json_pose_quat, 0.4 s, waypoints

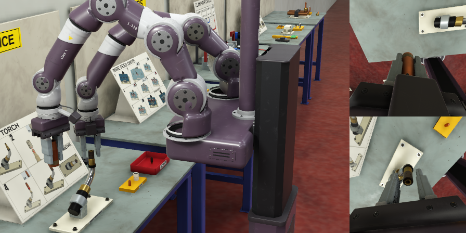R 456 35 991, 0 0 -100, -76 -65 0, 35. L 424 292 1082, 0 0 -100, -30 -95 0, 25. Base. Camera -404 1474 1668, 34 -88 -32, -93 -36 -1
{"right": {"position": [0.456, 0.035, 0.991], "rotation": [0.002, 0.908, -0.419, -0.001], "gripper": 0.035}, "left": {"position": [0.424, 0.292, 1.082], "rotation": [0.000, 0.988, -0.153, 0.001], "gripper": 0.025}, "base": [0.000, 0.000, 0.000]}

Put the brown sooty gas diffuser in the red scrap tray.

{"right": {"position": [0.456, 0.036, 0.991], "gripper": 0.030}, "left": {"position": [0.424, 0.292, 1.083], "rotation": [-0.001, 0.988, -0.153, 0.001], "gripper": 0.000}}
